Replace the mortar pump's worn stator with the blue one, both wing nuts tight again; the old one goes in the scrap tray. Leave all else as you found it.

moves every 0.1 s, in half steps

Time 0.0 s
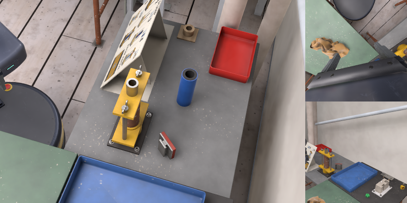C556 R392761421500600500572500570110e355667489

hold
B501503500
B504510500
B509520500
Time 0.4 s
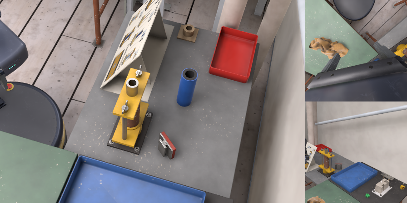C556 R395761423500600500572500570110e357667490

B513530500
B516540500
B519547500
B522553500
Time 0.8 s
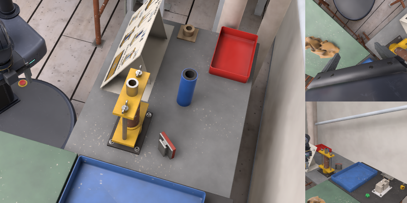C556 R413761430500600500572500570110e373667496

B524557500
B525560500
B525561500
B525560500
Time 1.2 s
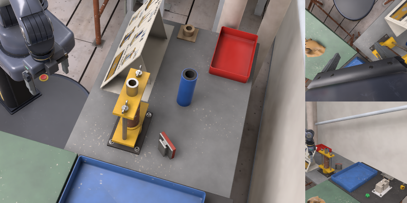C556 R440761440500600500572500570110e399667507

B525558500
B522553500
B520547499
B517540499
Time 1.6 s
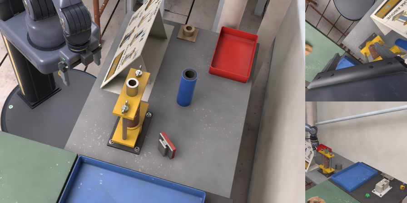C556 R463761449500600499572500570110e423667516

B513532500
B509522501
B505511500
hold
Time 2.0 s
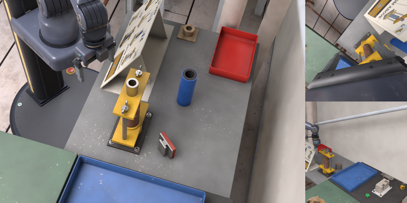C556 R471761452500600499572500570110e433667520

hold
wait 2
R500500500
hold
hold
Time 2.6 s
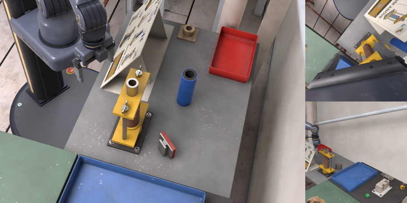C556 R470761452500600500572500570110e433667520

R503488495500482500460
R506478490500462500460
R509482487500448500460
R514494482500440500460
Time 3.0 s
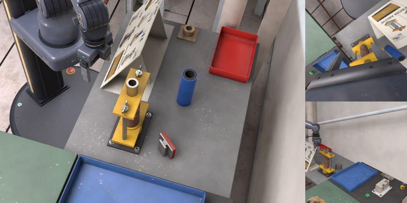C556 R472758450500600500548500588086e434667519

R527502467500424500467
R537506451500408500500
R540508447500402500500
R540508447500400500500
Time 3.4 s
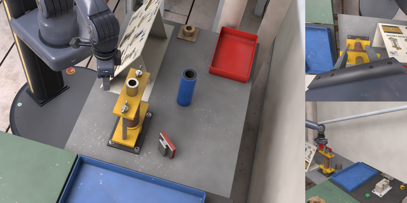C556 R480760440500600500481500598057e440669509

R541508449500400500500
R541510449500400498500
R539508449500402498500
R537508451500406500500
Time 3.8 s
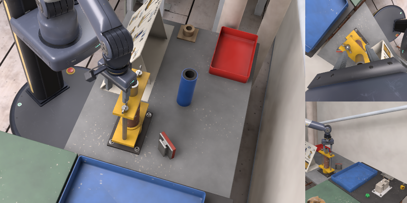C556 R489762428500600500419500559057e447674498

R530506462500424500500
R520504472500446498500
R509500485500472498500
hold
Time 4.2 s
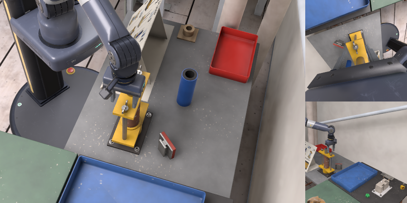C556 R493763423500600500404500528057e451677491

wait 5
R499498502
hold
hold
hold
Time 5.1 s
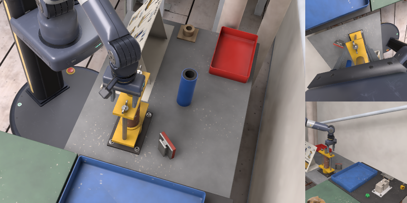C556 R493762423500600500404500529057e451677492

R515510500
R529524499
R522540499
R507548496
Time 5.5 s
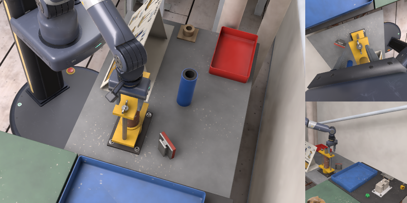C556 R498768423500600500404500529057e454679489

R500532475
R505512453
R523500459
R540500480
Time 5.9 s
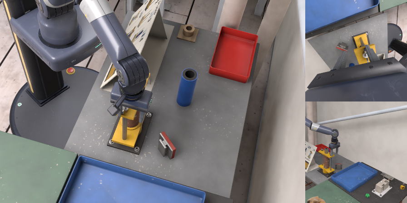C556 R500772416500600501404499529059e457683483

R549498506
R546498534
R524498554
R502498564
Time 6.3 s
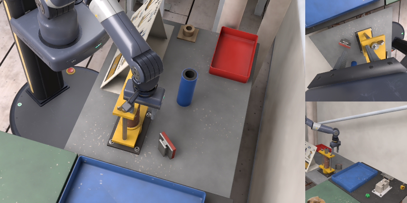C556 R508772421500600500404500528057e461683485

R476498551500500500500
R456498530
R448498497
R451498471
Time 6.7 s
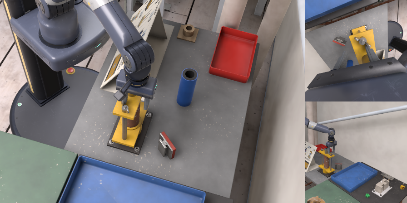C556 R501772427500600500404500528057e456679490

R469500450
R491500440
R518500448
R537500468
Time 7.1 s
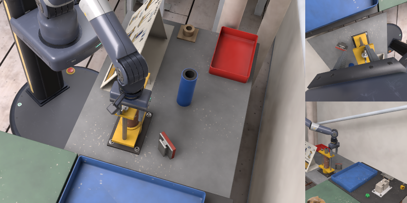C556 R499772416500600500404500529058e457683483

R548498500
R547498530
R531498550
R509498562
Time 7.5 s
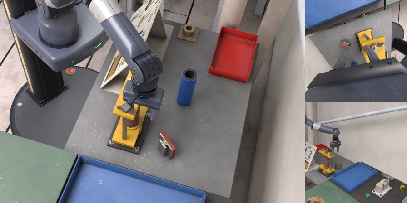C556 R508772420499600500404500528057e461684484

R483498556
R460498537
R448498505
R449498478
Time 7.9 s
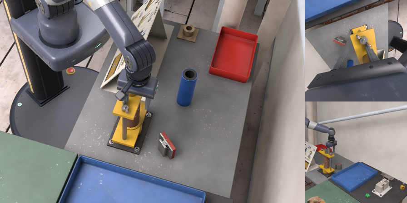C556 R502772428500600500404500528057e456679490

R464500455
R483500442
R511500446
R534498463
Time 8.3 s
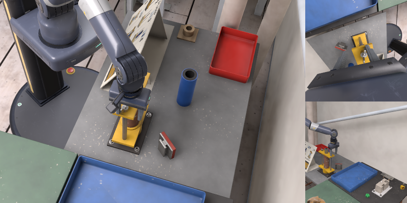C556 R499772417500600500404500529058e457683484

R546498493
R550498518
R536500545
R515500560
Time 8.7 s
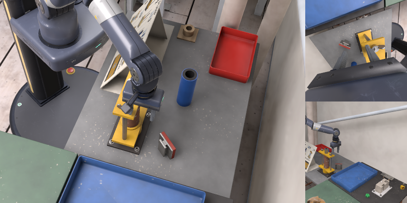C556 R508772419499600500404499528058e461684484

R488498559
R468498543
R452498514
R447498486
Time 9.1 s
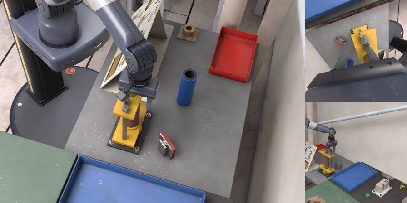C556 R503772428500600499404500528057e456679490

R459498461
R478498444
R502500442
R528500454
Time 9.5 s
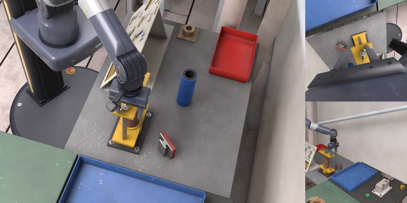C556 R498772418500600500404500529058e456682484

R543500483
R550498510
R541498539
R523498558
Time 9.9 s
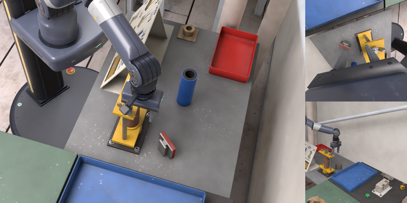C556 R507772419499600500404499528058e461684483

R497498561
R473498550
R454498522
R447498493
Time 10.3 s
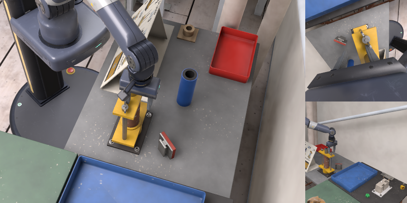C556 R503772428500600500404500528057e457679490

R454500464
R470500446
R498500441
R517498452
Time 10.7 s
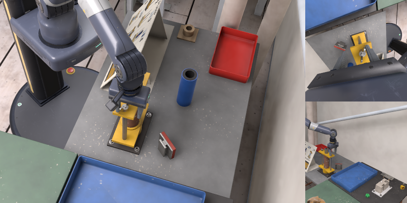C556 R498772418500600500404500529058e456682485

R506500490
R485500524
R473496542
R475498541
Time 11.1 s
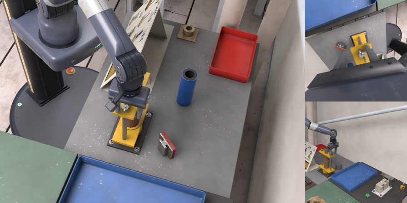C556 R496772421500600500404500528057e455680487

R484500527
hold
R498498500
hold
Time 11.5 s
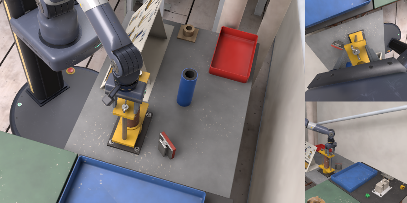C556 R495772424500600500404500528057e453679489

R498498500500500500460
R498498500500500500460
R498498500500500500460
R500500500500500500460
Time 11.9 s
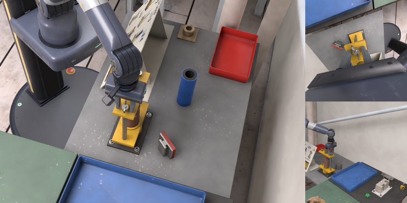C556 R494772424500600500404500528030e453679489

R500500502500500500466
hold
hold
hold
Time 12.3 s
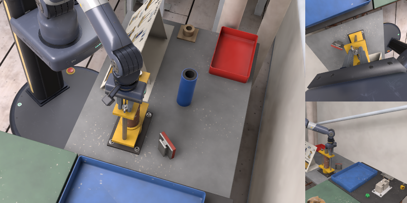C556 R494772424499600500404499528019e453679489

R500498500500494498500
R500496500500460498500
R500496500500432500500
R500496500500450500500
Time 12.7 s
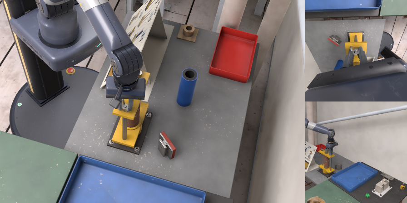C556 R494772424499600500400499497019e453678489

R500498500500482498500
hold
hold
R500490500
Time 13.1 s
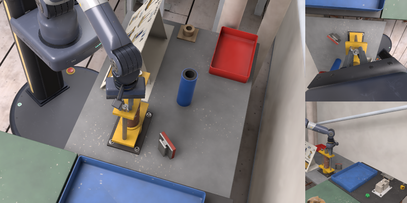C556 R494771424500600500400500493019e453678490

R500478500
R496458501
R488444503500502500500
R463460509500514500500
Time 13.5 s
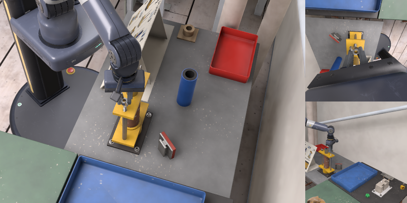C556 R493762424500600500400500495019e451677492

R435488514500528500500
R408518521500540500500
R391540525500548502500
R395564524500552502500
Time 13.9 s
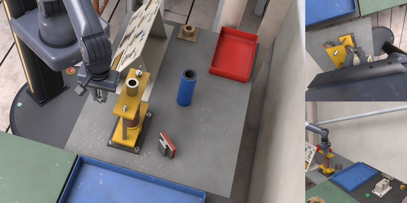C556 R472768429500600500404500527019e443673498

R412586520500554500500
R442608515500554500500
R467620508500554502500
R486626503500550502500
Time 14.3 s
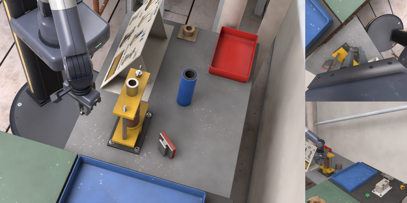C556 R461793431500600501423500563019e441675491

R496628501498546500500
R500632500498546500500
R500626502500544500500
R500606502500536500500
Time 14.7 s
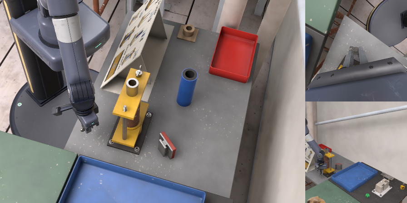C556 R461821431500600501448499586019e447687473

R500584500498530500500
R500554500498518500500
R500532500500508500500
R498520500500504500500
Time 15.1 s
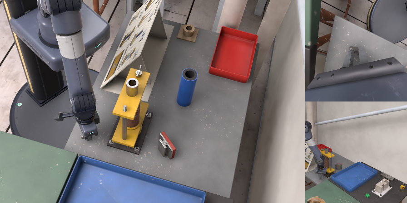C556 R461832431500600500459500591019e450696464

R499518502
R500510502
hold
hold
hold
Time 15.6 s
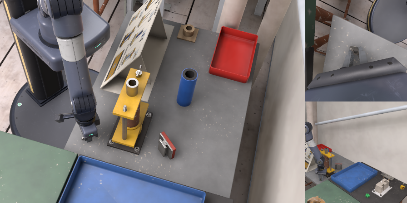C556 R461834431500600500459500591019e451697462

R498500500500500498515
hold
R499498502500500500500
hold
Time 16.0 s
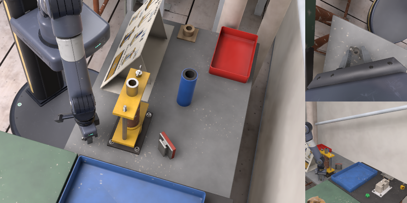C556 R461834431500600500459500591034e451697462

R500482500
R500454500
R498418500500494500524
R498388500500484500500
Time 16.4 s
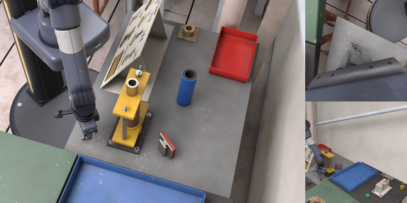C556 R461825431500600500458500591035e449691469

R501370506500476500500
R505368513500474500500
R516370529500472500500
R527382549502470500500
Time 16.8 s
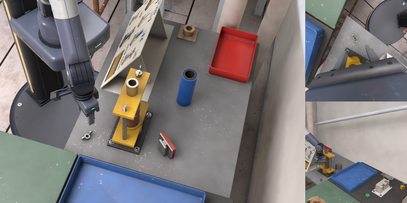C556 R463796434500600499441501581058e443676489

R538392569502468500500
R548408583500470500500
R562414581500468500500
R576414572502468501500
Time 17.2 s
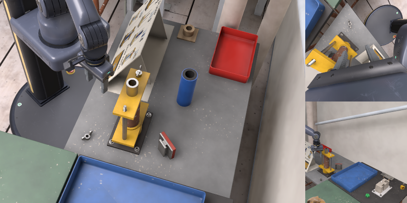C556 R473775451500600499424501565058e438669512

R591414549502468500500
R602418528502468500500
R604434513502468500500
R596460505502466500500
